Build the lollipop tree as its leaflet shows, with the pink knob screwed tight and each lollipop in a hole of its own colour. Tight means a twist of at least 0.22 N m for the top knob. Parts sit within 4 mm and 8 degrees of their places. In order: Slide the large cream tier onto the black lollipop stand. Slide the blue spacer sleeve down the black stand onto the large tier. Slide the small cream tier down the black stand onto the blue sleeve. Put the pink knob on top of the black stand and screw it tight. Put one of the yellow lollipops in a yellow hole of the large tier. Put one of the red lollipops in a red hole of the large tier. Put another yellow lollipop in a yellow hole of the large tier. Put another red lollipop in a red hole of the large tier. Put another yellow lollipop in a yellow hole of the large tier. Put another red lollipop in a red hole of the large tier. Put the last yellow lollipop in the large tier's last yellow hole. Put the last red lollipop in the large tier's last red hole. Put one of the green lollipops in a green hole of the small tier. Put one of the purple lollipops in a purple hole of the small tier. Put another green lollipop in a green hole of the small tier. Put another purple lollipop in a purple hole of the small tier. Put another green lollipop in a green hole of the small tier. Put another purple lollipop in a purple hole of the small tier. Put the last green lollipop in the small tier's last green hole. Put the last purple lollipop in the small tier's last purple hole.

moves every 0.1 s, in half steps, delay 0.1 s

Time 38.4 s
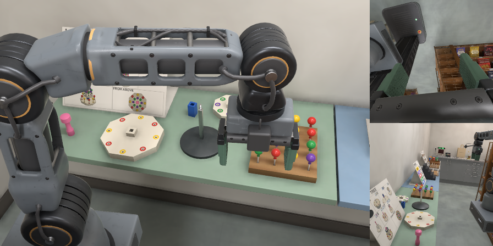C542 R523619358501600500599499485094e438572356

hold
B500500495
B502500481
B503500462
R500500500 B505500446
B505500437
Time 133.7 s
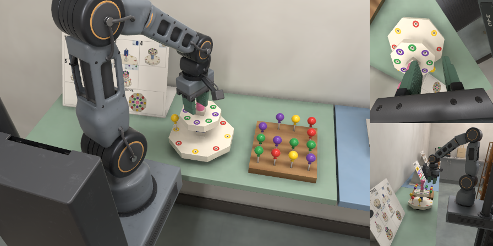C542 R500671455498600500426499433039e454571404

R616500446497552498500
R618504447497552498500
R617506449497552498500
R614512454498556496500
R607520461498558496500
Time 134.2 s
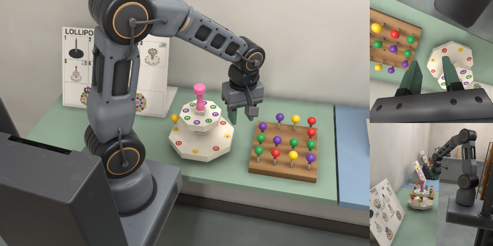C542 R530671442498600499403498475039e467573409

R599536475497548498500
R588552490497536498500
R567574512498532496500
R546590532499530497500
R527590537499524497500
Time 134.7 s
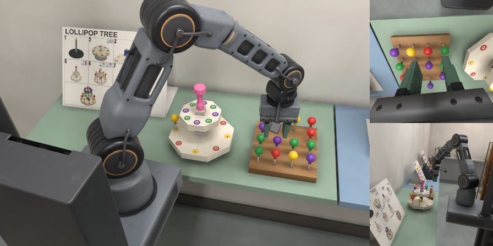C542 R552684439499600497401499513039e488582414

R518580529499518497500
R509570517499510497500
R504564509
R502554504
R500542500
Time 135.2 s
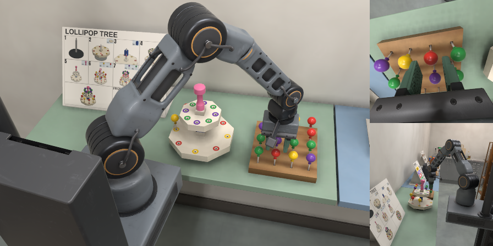C542 R555704445500600497403500524039e500593421

R501524498
hold
R500500500
hold
R500500500500500500482
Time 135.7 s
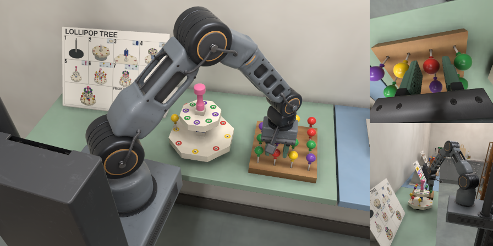C542 R555708445500600497403501524039e503596423

hold
hold
hold
hold
hold
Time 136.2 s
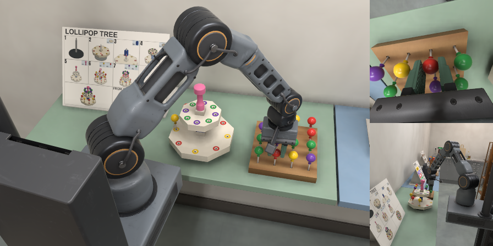C542 R555708445500600497403501524026e503596423

R499496502
R499480502500500500494
R500460500
R499432495502494501500
R493414489501484503500
R472406485501468503500
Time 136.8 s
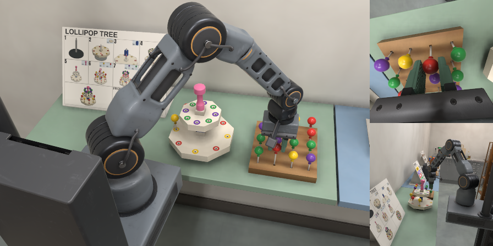C542 R555700444500600497403501522026e499591421

R450412486501456503500
R440434492502456501500
R439462501499458502500
R439480508501446503500
R435486512501430503500
